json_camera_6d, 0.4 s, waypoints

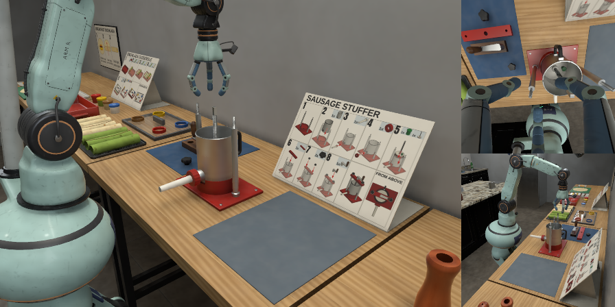R -65 -197 1133, 1 92 40, 3 40 -92, 64, tips 0 -40 146, 35 20 146, -35 20 146. Base. Camera 566, -3 -92 -40
{"arm": {"position": [-0.065, -0.197, 1.133], "rotation": [0.999, -0.023, 0.023, 0.030, 0.397, -0.917], "gripper": 0.064, "thumb": [0.000, -0.040, 0.146], "index": [0.035, 0.020, 0.146], "middle": [-0.035, 0.020, 0.146]}, "base": [0.000, 0.000, 0.000]}

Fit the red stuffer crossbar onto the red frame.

{"arm": {"position": [-0.082, -0.226, 1.232], "rotation": [0.864, -0.182, 0.470, 0.504, 0.346, -0.792], "gripper": 0.064, "thumb": [0.000, -0.040, 0.146], "index": [0.035, 0.020, 0.146], "middle": [-0.035, 0.020, 0.146]}, "base": [0.000, 0.000, 0.000]}
